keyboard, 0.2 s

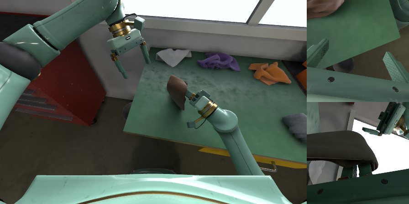R 102 343 295, -71 -13 69, -31 -83 -47, 6. L -65 297 353, 31 91 -29, -68 0 -73, 109. Base. Head 0 57. Camera 1280, 0 84 54, 100 0 0

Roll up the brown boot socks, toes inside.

R> a2 s1 k5 q1 j5 x1
